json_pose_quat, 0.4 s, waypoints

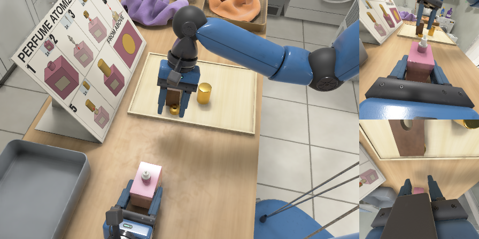R 556 -92 85, 5 35 -94, -96 -23 -13, 45. L 551 121 44, 5 -97 -24, -100 -5 0, 56. Base. Camera 423 382 703, 13 -58 -80, -96 -29 5
{"right": {"position": [0.556, -0.092, 0.085], "rotation": [0.154, -0.778, 0.602, 0.088], "gripper": 0.045}, "left": {"position": [0.551, 0.121, 0.044], "rotation": [0.426, 0.571, -0.543, 0.445], "gripper": 0.056}, "base": [0.000, 0.000, 0.000]}

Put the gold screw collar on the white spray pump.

{"right": {"position": [0.558, -0.116, 0.068], "rotation": [0.075, -0.768, 0.635, 0.043]}, "left": {"position": [0.551, 0.121, 0.043], "gripper": 0.050}}
